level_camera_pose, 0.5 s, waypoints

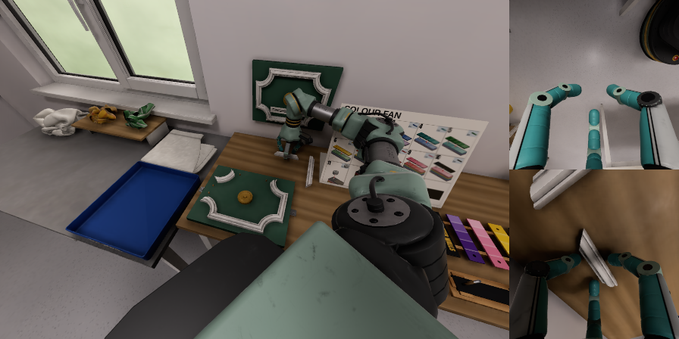R 151 521 592, -1 100 0, -98 -1 -22, 47, tips 0 -31 146, 27 16 146, -28 16 146. L -688 469 2, 0 100 0, 99 0 12, 45, tips 0 30 147, 26 -15 146, -26 -15 146. Base. Head -39 47. Camera 541, 0 73 68, 100 0 0
R538630398499600500402499478047t500500500i500500500m500500500 L328617251500600500599500512045t500500500i500500500m500500500 B500500500 E500500

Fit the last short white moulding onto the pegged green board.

R538632398499600500402499478036t500508501i493496501m506496501 Lt500501500m500499501 E501500
